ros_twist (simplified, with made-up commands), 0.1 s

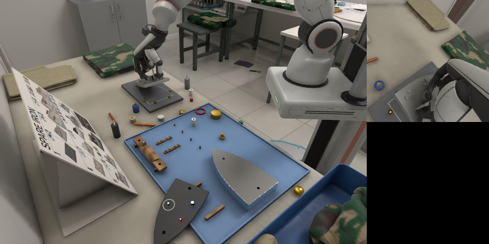R 689 9 74, -17 20 -97, 85 -47 -24, 10, tips 25 44 155, 26 86 157, 9 64 89, -14 61 79, -31 59 72. Base. Camera 475 902 551, 7 -79 -61, -100 -8 -2

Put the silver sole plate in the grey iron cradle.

twist: {linear: {x: -0.010, y: 0.007, z: -0.021}, angular: {x: -0.13, y: -0.11, z: 0.00}}
gripper: {position: 0.000}
thumb: {thumb_x: 0.000, thumb_y: 0.000, thumb_z: 0.000}
index: {index_x: 0.000, index_y: 0.000, index_z: 0.000}
middle: {middle_x: 0.000, middle_y: 0.000, middle_z: 0.000}
ring: {ring_x: 0.000, ring_y: 0.000, ring_z: 0.000}
little: {little_x: 0.000, little_y: 0.000, little_z: 0.000}
cmd_vel: {linear: {x: 0.000, y: 0.000}, angular: {z: 0.00}}
